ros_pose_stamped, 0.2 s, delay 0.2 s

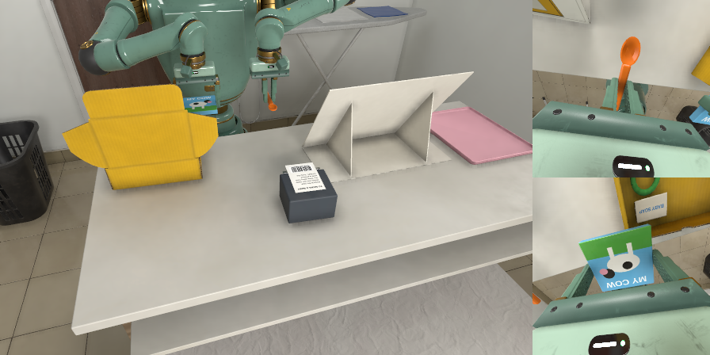R 460 -48 932, 0 0 -100, 0 -100 0, 99. L 455 166 932, 0 0 -100, 1 -100 0, 13. Base. Camera 1432 -19 1400, -77 14 -62, 18 98 -1
right_pose: {position: {x: 0.4597, y: -0.0478, z: 0.9324}, orientation: {x: -1.000, y: 0.000, z: 0.001, w: 0.000}}
right_gripper: {position: 0.0995}
left_pose: {position: {x: 0.4550, y: 0.1663, z: 0.9317}, orientation: {x: 1.000, y: 0.004, z: 0.001, w: 0.001}}
left_gripper: {position: 0.0130}
base: {forward: 0.0000, left: 0.0000, turn_left: 0.000}

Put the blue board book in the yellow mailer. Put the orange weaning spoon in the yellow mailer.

right_pose: {position: {x: 0.4599, y: -0.0474, z: 0.9325}, orientation: {x: -1.000, y: 0.000, z: 0.001, w: 0.000}}
right_gripper: {position: 0.0938}
left_pose: {position: {x: 0.4551, y: 0.1666, z: 0.9316}, orientation: {x: 1.000, y: 0.003, z: 0.001, w: 0.002}}
left_gripper: {position: 0.0082}
base: {forward: -0.0001, left: -0.0803, turn_left: -0.005}
